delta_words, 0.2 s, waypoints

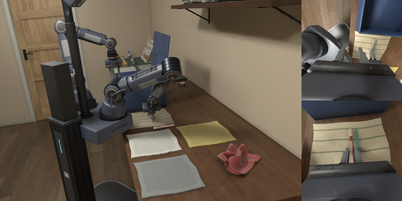R -57 673 1644, -13 75 65, 98 0 20, 15. L -271 429 1736, 0 100 0, 98 0 20, 40. Base. Camera 711, -3 33 94, 100 8 0

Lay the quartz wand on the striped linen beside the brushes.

R right 5 up 20 near 15 tipnear 2 cw 4 tipleft 1 open 3 L left 1 away 1 tipaway 0 B500500500
